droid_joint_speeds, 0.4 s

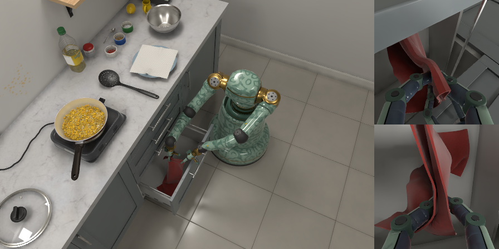R joints 57 25 -15 69 30 -89 2, 562 -268 442, 19 3 -98, 98 2 19, 0, tips 0 0 97, 0 7 99. L joints 95 -11 -121 55 25 -23 -67, 556 -192 453, 57 -54 -62, 73 0 68, 0, tips 0 3 97, 0 -6 97. Torso joints 21. Camera 1258 266 2193, -47 -27 -84, -45 89 -3

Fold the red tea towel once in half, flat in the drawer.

[0.00, 0.01, -0.01, 0.00, -0.02, 0.01, 0.00, 1.00, 0.000, -0.034, 0.028, 0.000, 0.049, 0.047, 0.00, 0.00, 0.00, 0.00, 0.00, 0.00, 0.00, 0.99, 0.000, 0.000, 0.000, 0.000, 0.000, 0.000, 0.000]
